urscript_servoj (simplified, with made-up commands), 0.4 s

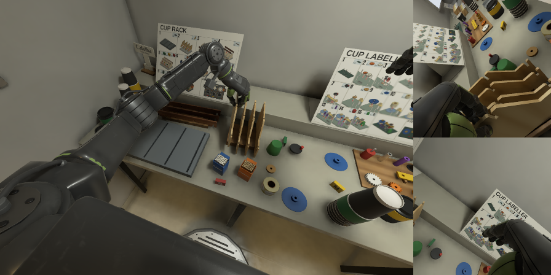R joints 92 47 -46 106 -109 112 -134, 476 -242 433, 0 0 -100, 100 0 0, 96, tips 15 -12 123, 21 106 124, 4 106 125, -13 107 122, -28 104 102. L joints 68 21 -50 64 80 -77 -56, 611 86 181, 18 2 -98, -10 99 0, 0, tips 17 -41 122, 23 -56 125, 4 -56 124, -12 -55 121, -28 -54 109. Torso joints 425. Base. Head 20 52. Camera 95 25 607, 58 21 -79, 34 -94 0
right: servoj([1.6074, 0.8211, -0.8007, 1.8513, -1.9000, 1.9467, -2.3338])
right: rq_move(0)
right: set_thumb([0.015, -0.012, 0.123])
right: set_index([0.021, 0.106, 0.124])
right: set_middle([0.004, 0.106, 0.125])
right: set_ring([-0.013, 0.107, 0.122])
right: set_little([-0.028, 0.104, 0.102])
left: servoj([1.1884, 0.3640, -0.8723, 1.1165, 1.4042, -1.3466, -0.9807])
left: rq_move(255)
left: set_thumb([0.017, -0.041, 0.122])
left: set_index([0.023, -0.056, 0.125])
left: set_middle([0.004, -0.056, 0.124])
left: set_ring([-0.012, -0.055, 0.121])
left: set_little([-0.028, -0.054, 0.109])
set_torso([0.425])
set_base([0.000, 0.000, 0.0000])
set_head([0.3507, 0.9076])

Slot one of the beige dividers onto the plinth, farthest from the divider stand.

left: servoj([1.2105, 0.3632, -0.8663, 1.1225, 1.4084, -1.3694, -0.9627])
left: set_thumb([0.020, -0.072, 0.105])
left: set_index([0.020, -0.036, 0.115])
left: set_middle([0.004, -0.048, 0.120])
left: set_ring([-0.012, -0.052, 0.120])
left: set_little([-0.028, -0.053, 0.109])
set_base([0.000, 0.000, -0.0002])
set_head([0.3487, 0.9070])
